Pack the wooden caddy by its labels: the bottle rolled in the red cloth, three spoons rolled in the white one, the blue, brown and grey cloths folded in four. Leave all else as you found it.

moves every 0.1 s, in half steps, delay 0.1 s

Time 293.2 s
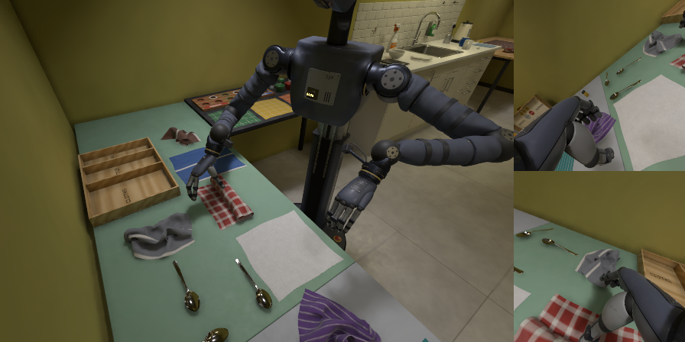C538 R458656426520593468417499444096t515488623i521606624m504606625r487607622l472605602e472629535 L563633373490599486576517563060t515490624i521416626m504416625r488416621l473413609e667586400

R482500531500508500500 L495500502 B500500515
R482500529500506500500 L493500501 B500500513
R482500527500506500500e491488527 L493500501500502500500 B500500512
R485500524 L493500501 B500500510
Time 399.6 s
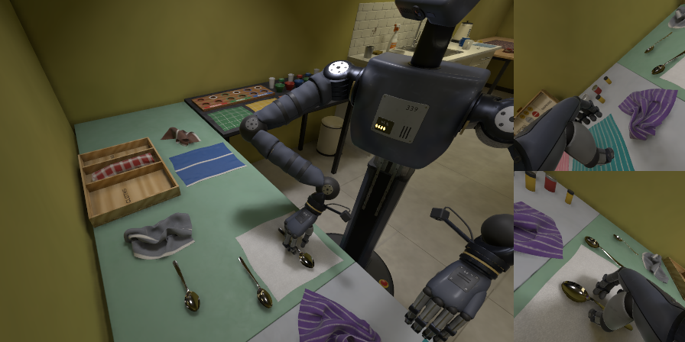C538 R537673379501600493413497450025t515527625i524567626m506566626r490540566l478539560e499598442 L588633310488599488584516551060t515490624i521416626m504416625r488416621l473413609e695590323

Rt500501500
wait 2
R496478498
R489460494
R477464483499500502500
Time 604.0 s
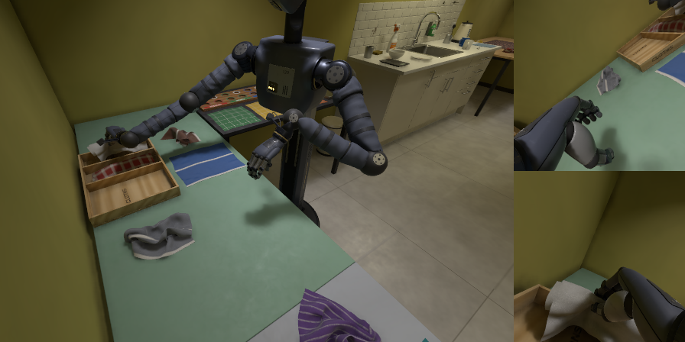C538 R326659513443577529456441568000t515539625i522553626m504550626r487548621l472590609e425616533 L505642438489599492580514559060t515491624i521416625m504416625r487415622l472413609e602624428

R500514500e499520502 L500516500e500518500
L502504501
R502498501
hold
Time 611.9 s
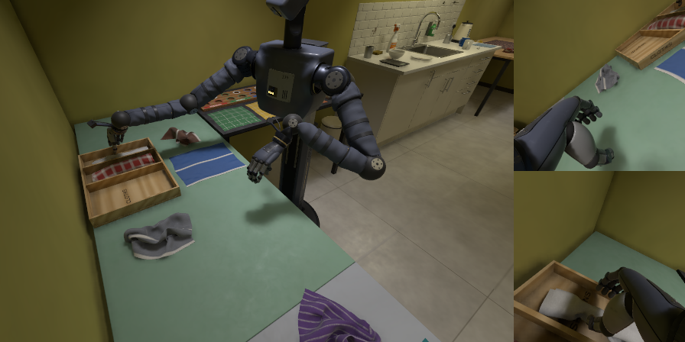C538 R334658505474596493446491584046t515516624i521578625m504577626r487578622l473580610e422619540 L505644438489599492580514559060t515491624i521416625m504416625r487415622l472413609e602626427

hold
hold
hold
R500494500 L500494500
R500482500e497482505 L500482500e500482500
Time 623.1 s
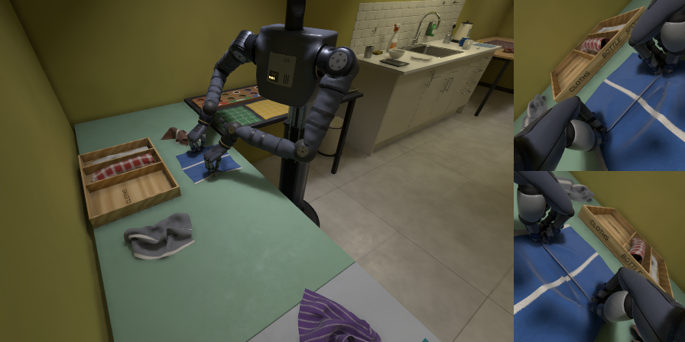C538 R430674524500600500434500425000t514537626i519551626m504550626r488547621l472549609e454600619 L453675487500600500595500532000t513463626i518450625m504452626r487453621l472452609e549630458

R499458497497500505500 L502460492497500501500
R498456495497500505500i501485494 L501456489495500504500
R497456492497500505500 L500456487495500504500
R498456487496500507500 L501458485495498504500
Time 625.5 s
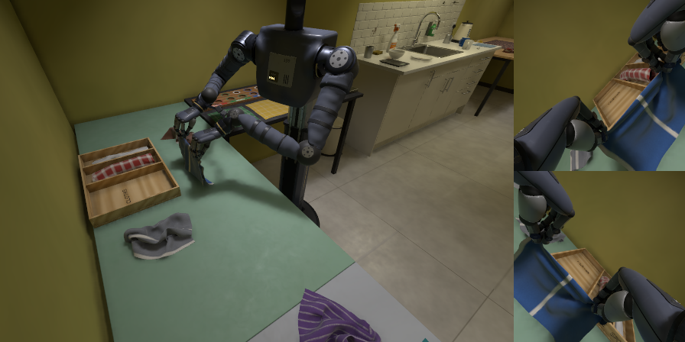C538 R420641502468593480439464429000t513537626i517551625m503550627r488547621l472549609e452608611 L443642465469593480589536528000t514463626i520450625m504452626r487453621l472452609e550624444

hold
hold
hold
hold
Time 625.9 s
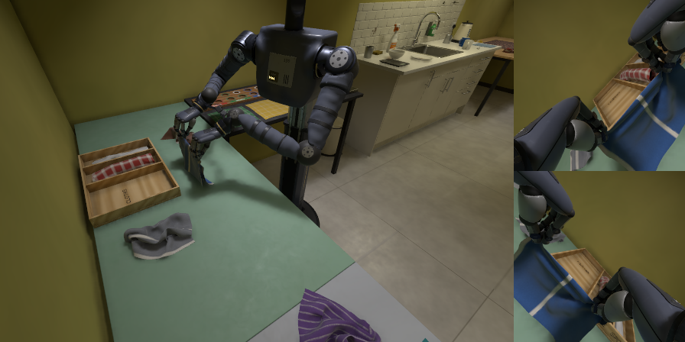C538 R420641502468593480439464429000t513537626i517551625m503550627r488547621l472549609e452608611 L443642465469593480589536528000t514463626i520450625m504452626r487453621l472452609e550624444

hold
hold
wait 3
R496494500 L500498496498498499500
R494490499499502502500 L497492494497498501500
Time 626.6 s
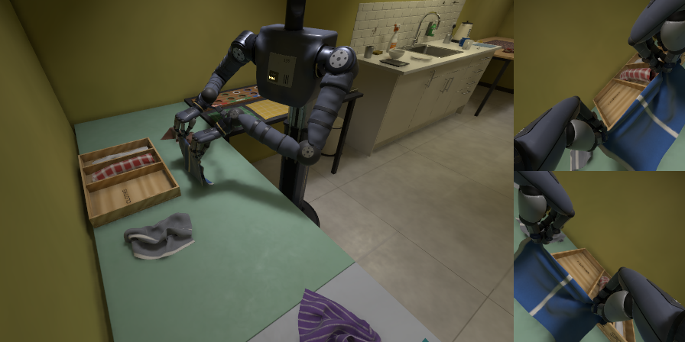C538 R419641502469593480439464429000t513537626i517551625m503550627r488547621l472549609e451608611 L443641465469593480589536529000t514463626i520450625m504452626r487453621l472452609e549624444

R491484495 L493486492
R490482493498500504500 L491482491498500504500e491490491
R490482493498500504500 L490482493496500503500
R489484494498500504500 L492484494496500503500
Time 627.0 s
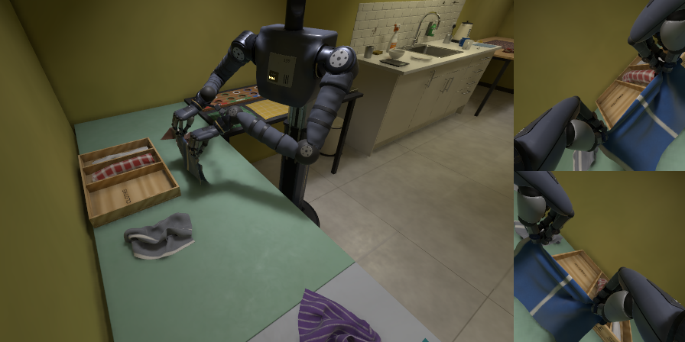C538 R418638501467592479440462430000t513537626i517551625m503550627r488547621l472549609e450609609 L441638464467592478588538528000t514463626i520450625m504452626r487453621l472452609e547622443

R493486496 L494488495
R495490497 L496492495499500502500
L497496496
hold
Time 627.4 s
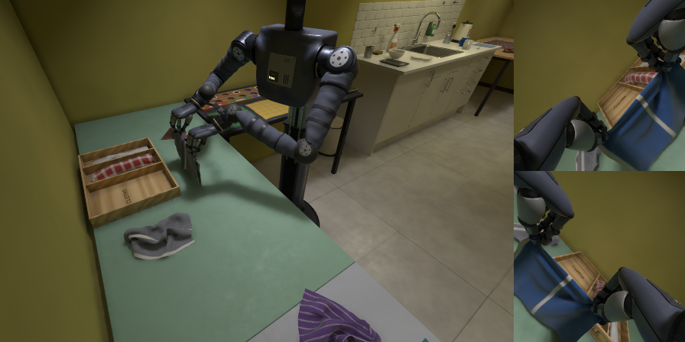C538 R416636500466591478440461430000t513537626i517551625m503550627r488547621l472549609e449608608 L439636463466591477588539528000t514463626i520450625m504452626r487453621l472452609e547621443

hold
hold
hold
hold
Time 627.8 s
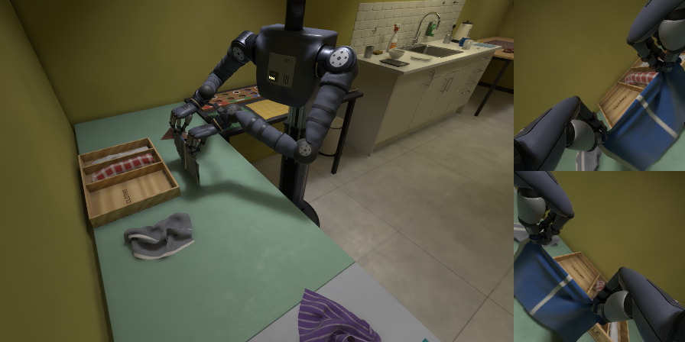C538 R416636500466591478440461430000t513537626i517551625m503550627r488547621l472549609e449608608 L439636463466591477588539528000t514463626i520450625m504452626r487453621l472452609e546621443

hold
hold
hold
hold
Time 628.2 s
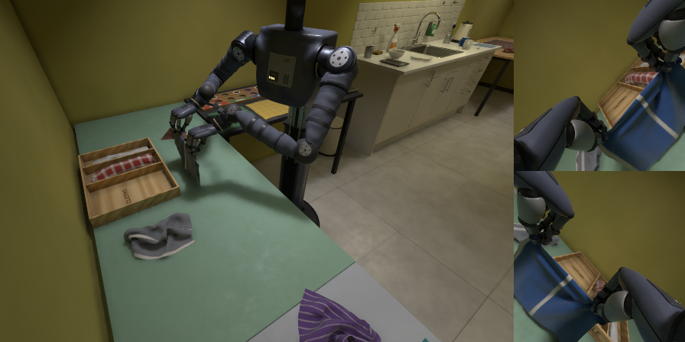C538 R416636500466591478440461430000t513537626i517551625m503550627r488547621l472549609e449608608 L439636463466591477588539528000t514463626i520450625m504452626r487453621l472452609e546621443

hold
hold
hold
hold
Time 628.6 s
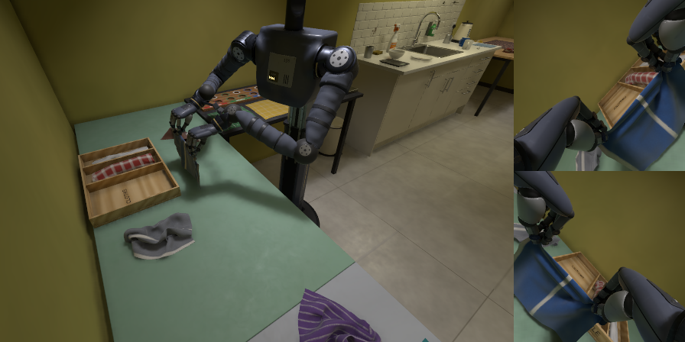C538 R416636500466591478440461430000t513537626i517551625m503550627r488547621l472549609e449608608 L439636463466591477588539528000t514463626i520450625m504452626r487453621l472452609e546621443

hold
hold
hold
hold
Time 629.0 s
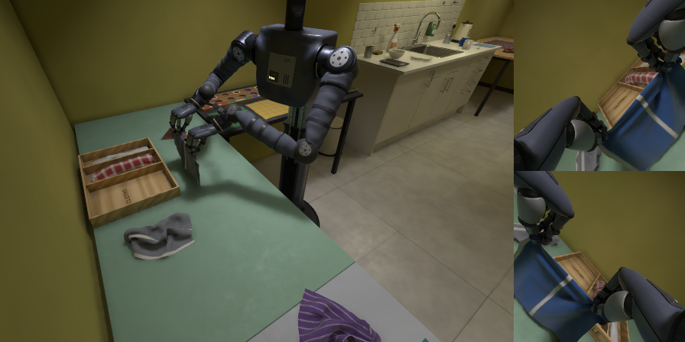C538 R416636500466591478440461430000t513537626i517551625m503550627r488547621l472549609e449608608 L439636463466591477588539528000t514463626i520450625m504452626r487453621l472452609e546621443

hold
R505498498502500496500e491496495 L508496497502500496500
R511494492504500493500e482498486 L515494492504500493500
R518492487506500488500e476504476 L523492487508500489500
R524490485510500485500e475508466 L528490485510500485500
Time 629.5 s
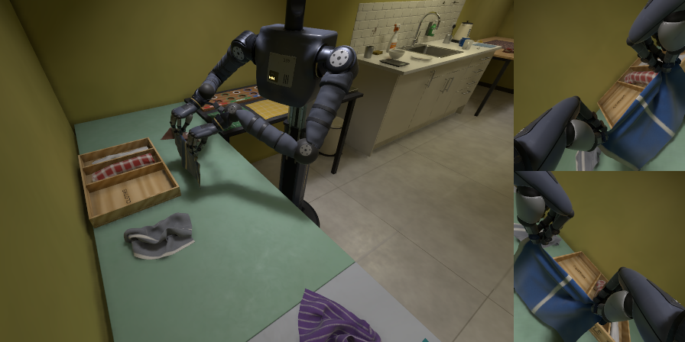C538 R419635498471594481438466429000t513537626i517551625m503550627r488547621l472549609e445609606 L442635462471594481589534529000t514463626i520450625m504452626r487453621l472452609e547620441

R524490483511500483500e473512461 L531490484511500483500
R525490482511500483500e476514456 L532490485511500483500
R525490482511500483500e477516454 L532490487511500483500
R524488483510500485500 L530488486511500483500
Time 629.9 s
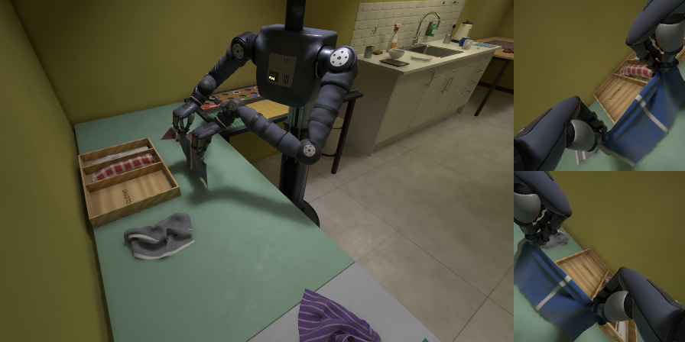C538 R425633495483598489434480427000t513537626i517551625m503550627r488547621l472549609e440612596 L450633459483598489593520532000t514463626i520450625m504452626r487453621l472452609e549618437

R522490484510500485500 L527492487510500485500
R518492487509500487500 L523492487507500486500
R514494491506500489500 L518494491506500489500
R510496494504500493500 L512494495504500493500
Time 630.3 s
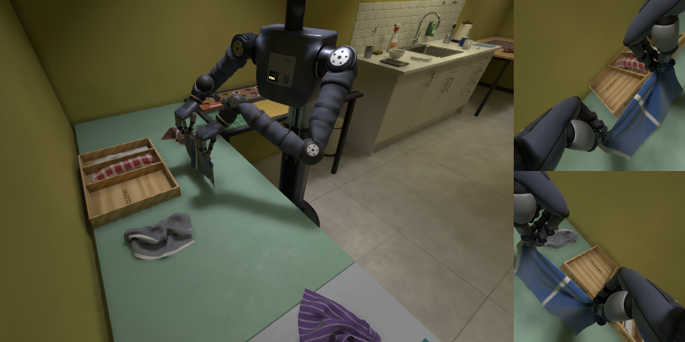C538 R429631492491599495433490426000t513536626i517551625m503550627r488547621l472549609e438615588 L454631457492600495594510533000t514463626i520450625m504452626r487453621l472452609e549616435

R505498498 L508498497
hold
hold
R500500500
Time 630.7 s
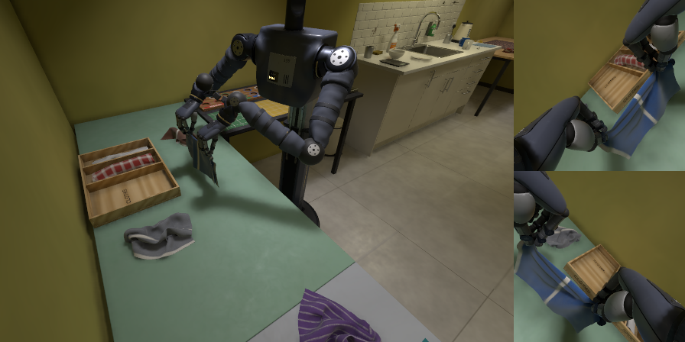C538 R430631492493600496433492426000t513536626i517551625m503550627r488547621l472549609e437615586 L456631457494600496594507533000t514463626i520450625m504452625r487453621l472452609e549616435

hold
B499500500
B490500500
B476500500
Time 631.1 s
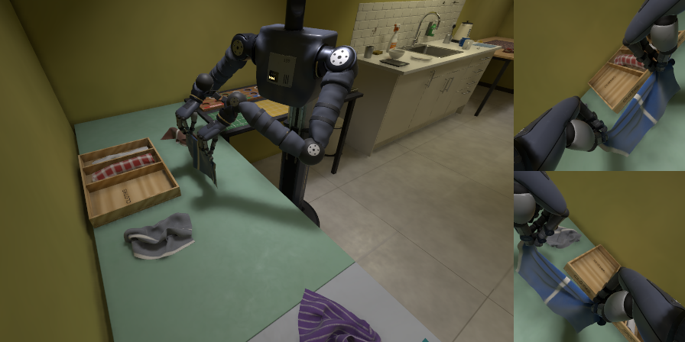C538 R431631492494600496433493426000t513536626i517551625m503550627r488547621l472549609e438615587 L456632457494600496594507533000t514463626i520450625m504452625r487453621l472452609e550616436

R505496507500500500500 B465500500
B464500500
B474500500
R496502495
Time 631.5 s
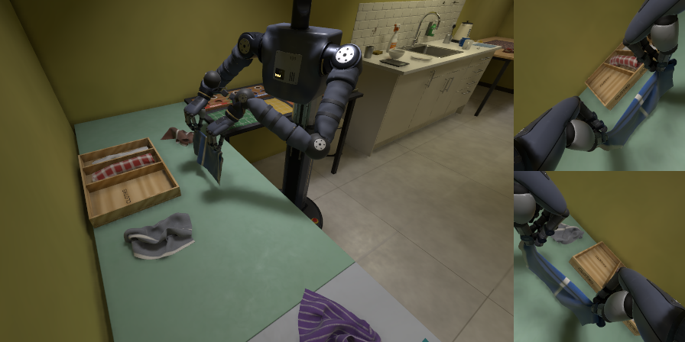C538 R440630504493600496433492426000t513536626i517551625m503550627r488547621l472549609e447615598 L466630469494600495594508533000t514463626i520450625m504452625r487453621l472452609e559616447

hold
hold
L499500497
hold
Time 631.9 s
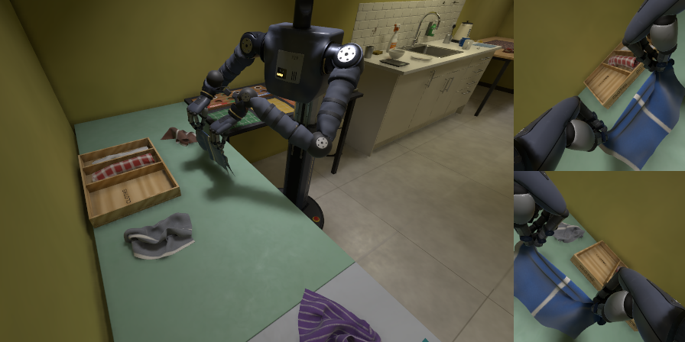C538 R439632503494600496433493426000t513536626i517551625m503550627r488547621l472549609e447615598 L465632468494600496594507533000t514463626i520450625m504452625r487453621l472452609e559616447

hold
hold
hold
hold
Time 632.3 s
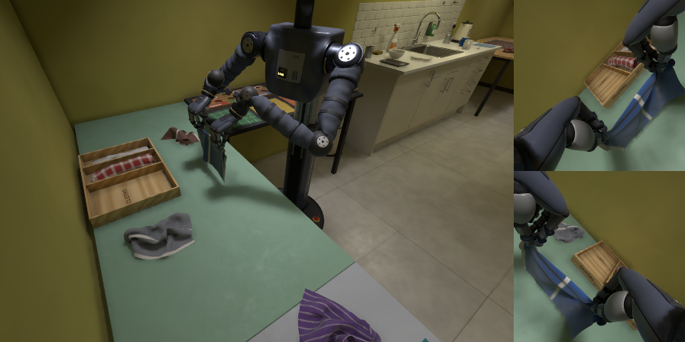C538 R440631504494600496433493426000t513536626i517551625m503550627r488547621l472549609e447615598 L466631469494600496594507533000t514463626i520450625m504452625r487453621l472452609e559616447

hold
hold
hold
hold
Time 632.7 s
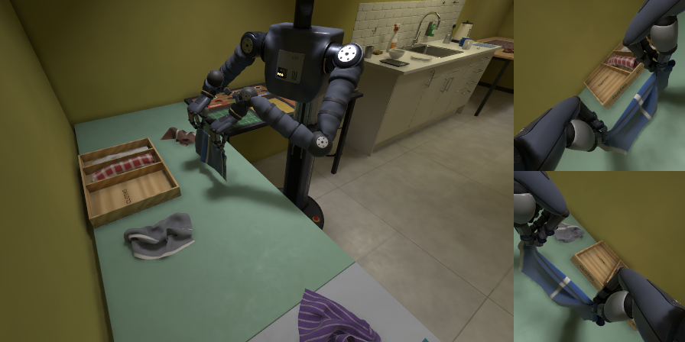C538 R440631504494600496433493426000t513536626i517551625m503550627r488547621l472549609e447615598 L466631469494600496594507533000t514463626i520450625m504452625r487453621l472452609e559616447

hold
hold
hold
hold
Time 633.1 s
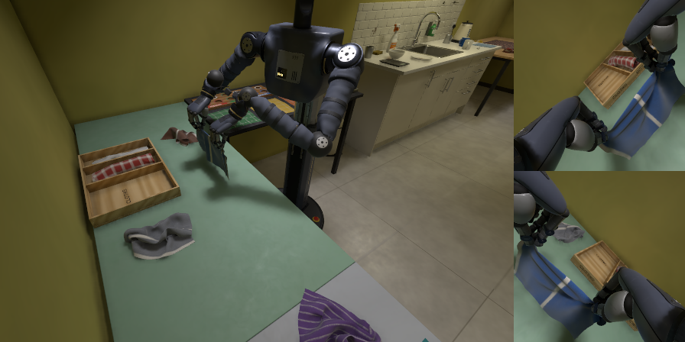C538 R440631504494600496433493426000t513536626i517551625m503550627r488547621l472549609e447615598 L466631469494600496594507533000t514463626i520450625m504452625r487453621l472452609e559616447

hold
L500500500
hold
hold
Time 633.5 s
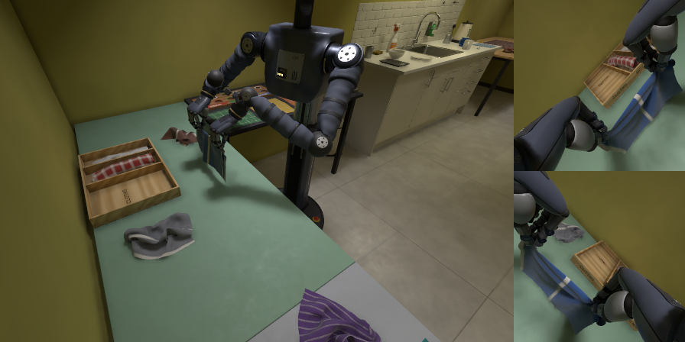C538 R440631504494600496433493426000t513536626i517551625m503550627r488547621l472549609e447615598 L466631469494600496594507533000t514463626i520450625m504452625r487453621l472452609e559616447

hold
hold
hold
hold
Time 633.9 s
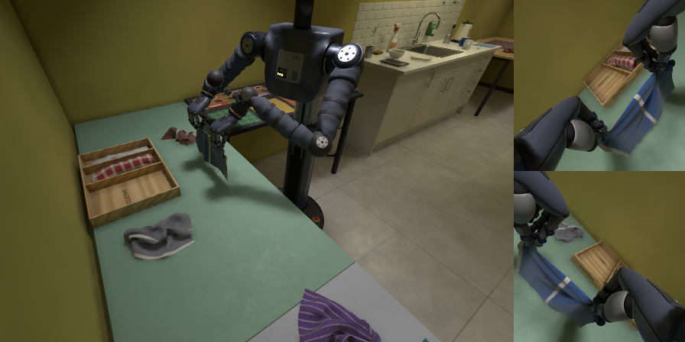C538 R440631504494600496433493426000t513536626i517551625m503550627r488547621l472549609e447615598 L466631469494600496594507533000t514463626i520450625m504452625r487453621l472452609e559616447

hold
hold
hold
hold
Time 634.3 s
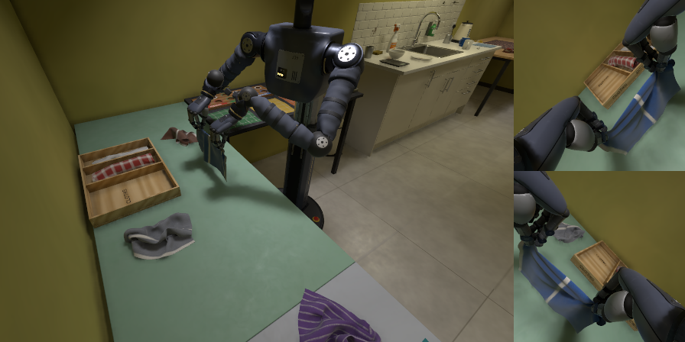C538 R440631504494600496433493426000t513536626i517551625m503550627r488547621l472549609e447615598 L466631469494600496594507533000t514463626i520450625m504452625r487453621l472452609e559616447

hold
hold
hold
hold
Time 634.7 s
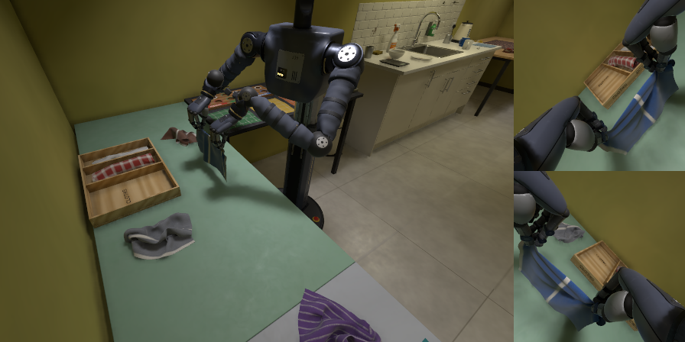C538 R440631504494600496433493426000t513536626i517551625m503550627r488547621l472549609e447615598 L466631469494600496594507533000t514463626i520450625m504452625r487453621l472452609e559616447

hold
hold
hold
hold
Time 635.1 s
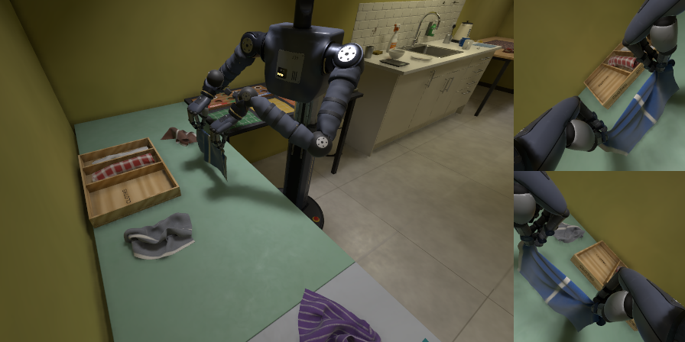C538 R440631504494600496433493426000t513536626i517551625m503550627r488547621l472549609e447615598 L466631469494600496594507533000t514463626i520450625m504452625r487453621l472452609e559616447

R503500499 L504500500
R504502497501498498500 L509502500501498498500
R506504497502496496500 L513504500502496496500
R507506495505496496500 L515506501505496496500
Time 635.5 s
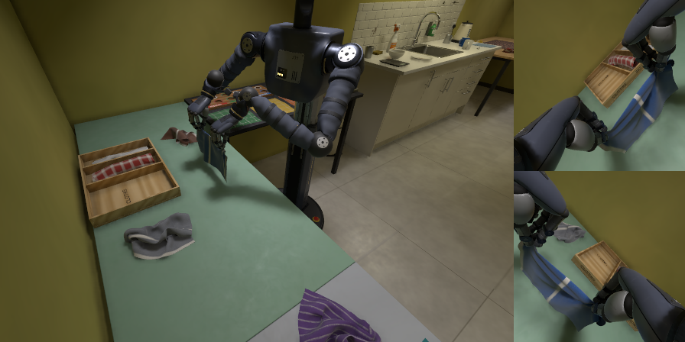C538 R441631503495600497434494425000t513536626i517551625m503550627r488547621l472549609e447616597 L467631469495600496594506534000t514463626i520450625m504452625r487453621l472452609e560616447

R507508495505496496500 L515508501505496496500
R508508497503494495500 L513510500503496495500
R508508497502494496500 L513510500503496495500
R507510499502496496500 L512510499
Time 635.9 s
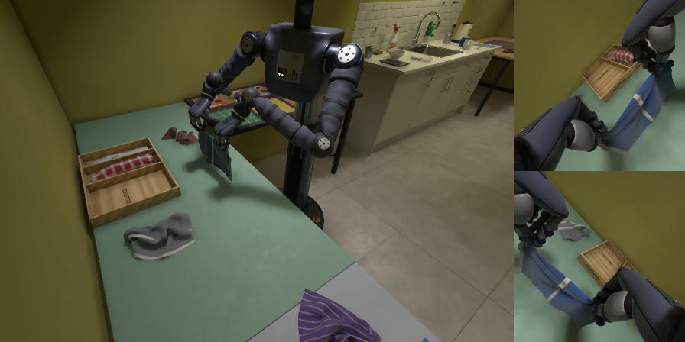C538 R443634502499600499437499422000t513536626i517551625m503550626r488547621l472549609e447616596 L471634469499600499593501538000t514463626i520450625m504453625r487453621l472452609e561618448

R507512499502498496500 L508510497501498498500
R508512497 L508514497501500498500
R509512500500502500500 L506514497501502498500
R509512505500504500500 L502512496501504498500
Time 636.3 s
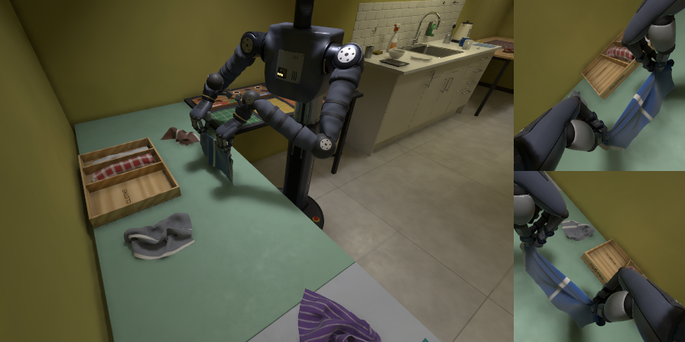C538 R444636502500600500437500422000t513536626i517551625m503550626r488547621l472549609e448617596 L472636469500600500593500537000t514463626i520450625m504453625r487453621l472452609e563619448

R510510507500506500500 L497510494500506500500
R511510508500508500500 L492508494500508500500
R511510508500508500500 L489508492500508500500
R511508508500508500500 L487508491500508500500
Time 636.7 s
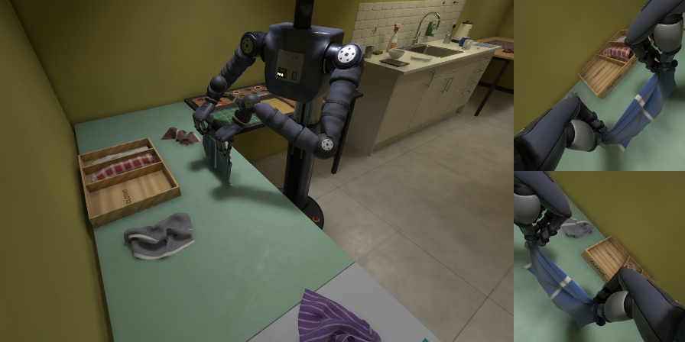C538 R447638504500600500433500426000t513536626i517551625m503550626r488547621l472549609e451619597 L470639468501600500595499532000t514463626i520450625m504453625r487453621l472452609e564618447

R511508508500508500500 L487508491499510502500
R512510506500508500500 L489508492499510502500
R514510507502508501500 L488510494500508500500
R514510507502510501500 L488510494500508500500
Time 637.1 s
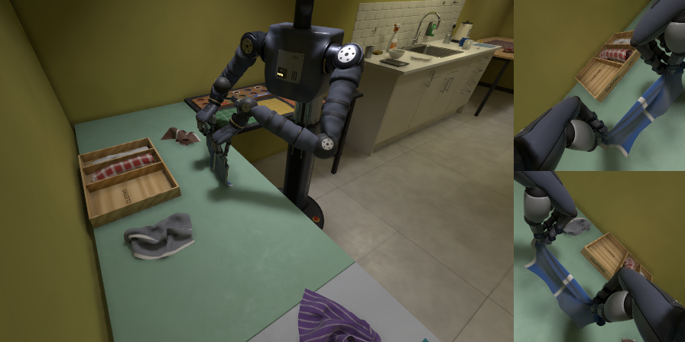C538 R450641505500600500428500430000t513536626i517551625m503550626r488547621l472549609e453621597 L468641466500600500597500526000t514463626i520450625m504453625r487453621l472452609e563617446

R513512505500508500500 L487510495502508501500
R510512503500508500500 L491512495500508500500
R505512503 L495512497500506500500
R504514502500502500500 L496514498500504500500
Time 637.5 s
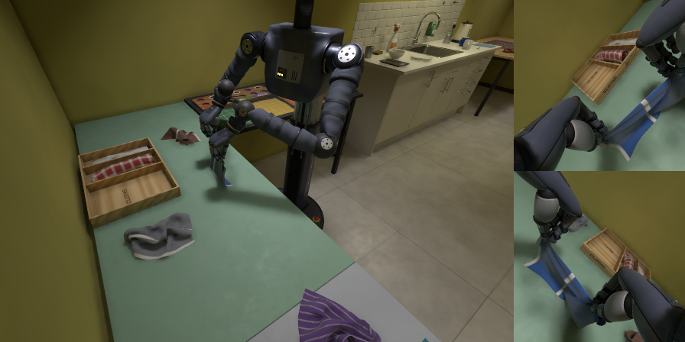C538 R452644506500600500424500435000t513536626i517551625m503550626r488547621l472549609e456623597 L465644465500600500598499520000t514463626i520450625m504453625r487453621l472452609e563617446

R502514501 L498514499
R502512501500502500500 L500512500
R500510500 L500510500
R500508500 L501508498
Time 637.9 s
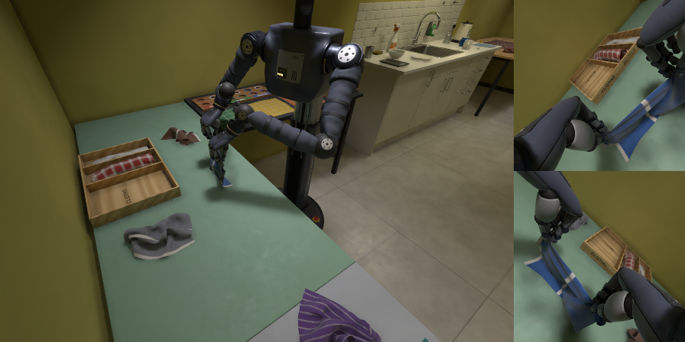C538 R452646506500600500424500436000t513536626i517551625m503550626r488547621l472549609e458624598 L465646465500600500598500520000t514463626i520450625m504453625r487453621l472452609e564618446

hold
hold
hold
hold
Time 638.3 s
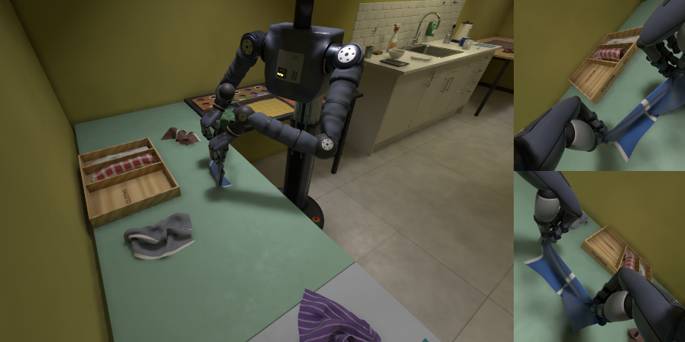C538 R452647506500600500424500435000t513536626i517551625m503550626r488547621l472549609e458624598 L465647465500600500598500520000t514463626i520450625m504453625r487453621l472452609e564618447

hold
hold
L500500500
Rt504526490i503487495m501494496r499502501l499503501
Rt503509496i503500500m500506499r499512502l498510502
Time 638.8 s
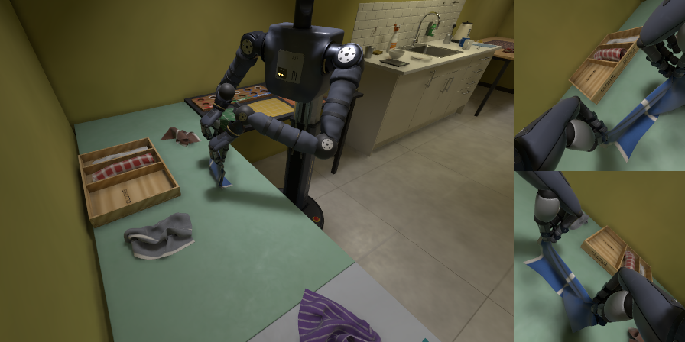C538 R452647506500600500424500435000t513536626i517551625m503550626r488547621l472549609e458624598 L465647465500600500598500520000t514463626i520450625m504453625r487453621l472452609e564618447

R500498500t502490499i503518501m501517500r499523502l499521501
Rt501482499i500521500m501521500r499522500l500522500
Rt500479500i500520499m501515499r501515499l501514499
Rt500489500m500510499r501508499l501508499
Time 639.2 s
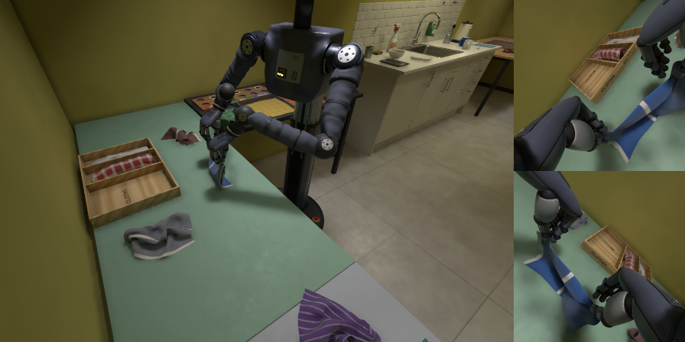C538 R452646506500600500424500435033t515523625i521570626m504570626r487571622l471572610e458624598 L465647465500600500598500520000t514463626i520450625m504453625r487453621l472452609e564618447

Rr501504499l501505499
Rm500502500
hold
hold
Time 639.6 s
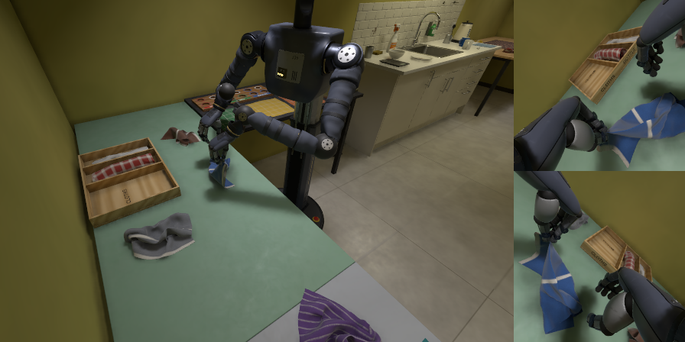C538 R452646506500600500424500435041t515519625i521575625m504574625r488575621l472577609e458624598 L465647465500600500598500520000t514463626i520450625m504453625r487453621l472452609e564618447

hold
hold
R502498501
hold
R500498500
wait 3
R495498504498502499500t500492500i500508500m500508500r500508500l501506500 L498492499499500502500
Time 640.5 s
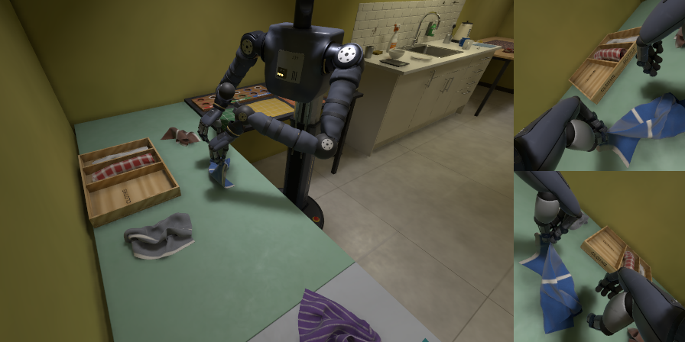C538 R452646506500600500424500435041t515519625i521575625m504574625r488575621l472577609e458624598 L465647465500600500598500520000t514463626i520450625m504453625r487453621l472452609e564618447

R492494507494504499500 L496482498498500504500
R487492511489508499500l500505500 L494472499497498505500
R485490515488510498500l500503500 L492466498496498507500
R485490512486510497500 L490464497495498506500
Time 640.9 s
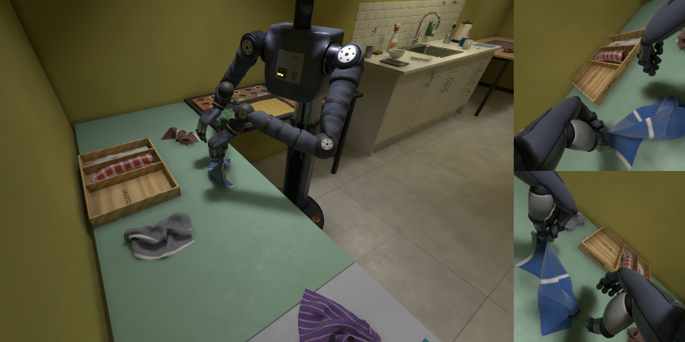C538 R449644508501600493420497440056t515511625i521582625m504582625r488583621l472584609e459621604 L464641464496600498598504521000t514463626i520450625m504453625r487453621l472452609e563617446

R485490508486510497500 L488466496495498506500
R486494506485512499500 L487466495496498507500
R487496504483514498500e513492527 L488466494496498507500
R485496503481514497500e517494524 L486464493496500507500
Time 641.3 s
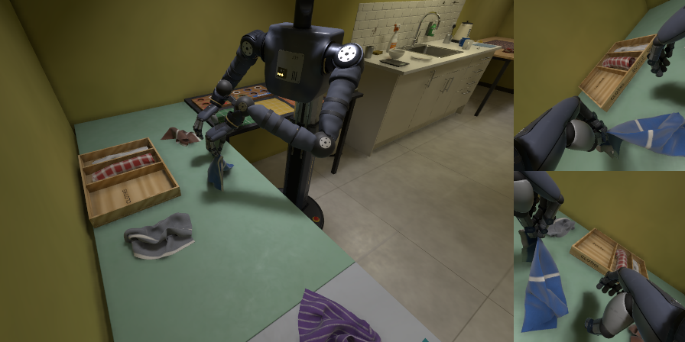C538 R446643509502598481415492448056t515511625i521582625m504582625r488583621l473585609e461619610 L461633463491599495597510522000t514463626i520450625m504453625r487453621l472452609e560615445

R486496502481514497500e522498523 L483464493497500505500
R487498500481514497500 L481466493495500504500
R485500499481514497500 L482466491495500504500
R485500499481514497500 L484466492497500505500
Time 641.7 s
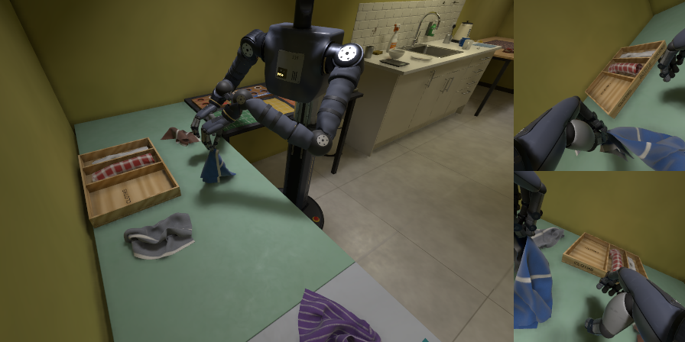C538 R443642509502594467410487459056t515511625i521582625m504582625r488583621l473585609e466619614 L457626461487599492597514521000t514463626i520450625m504453625r487453621l472452609e556612444

R485498499481514497500 L484468492497500505500e487482491
R488498498481514497500 L484470492496500507500
R488500496480514499500 L486472493496500507500
R492502498480516499500 L489474494497500505500
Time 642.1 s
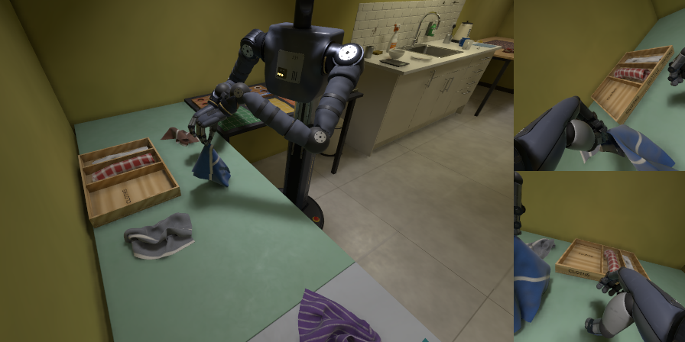C538 R440642508500589455406485469056t515511625i521582625m504582625r488583621l473585609e474621616 L453620460483598490596518521000t514463626i520450625m504453625r487453621l472452609e554609443

R493502496481516497500 L491476495497500505500
R496504495479516496500 L494478495
R497504494479516498500 L492478494498500504500
R497504494479516498500 L494480495495500504500
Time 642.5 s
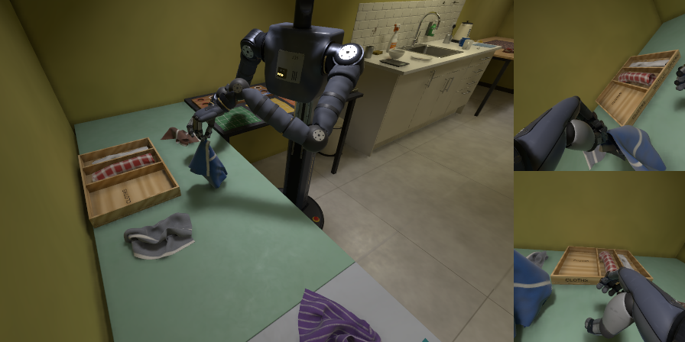C538 R438642506495580440403483485056t515511625i521582625m504582625r488583621l473585609e485625616 L451614458480597488595522521000t514463626i520450625m504453625r487453621l472452609e552607442

R497506492479514496500 L496482495495500504500
R499506493481514497500 L495484497498500504500
R501504494483512498500 L495488497
R501504494488510498500 L498492499499500502500
